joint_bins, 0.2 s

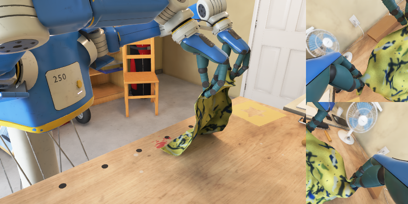R joints 108 52 -82 98 79 -77 72, 609 -41 230, 0 0 -100, 100 -1 0, 0, tips 15 42 126, 22 50 126, 5 48 126. L joints 87 65 -62 94 83 -71 30, 646 160 218, 0 0 -100, -94 35 0, 0, tips 15 -38 125, 21 -50 126, 5 -48 124. Torso joints 552. Camera 694 -591 433, -36 84 -40, 92 39 1

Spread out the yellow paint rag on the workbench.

136 124 136 130 136 122 125 0 128 128 128 128 128 128 128 128 128 129 150 136 151 133 119 142 0 128 128 128 128 128 128 128 128 128 128
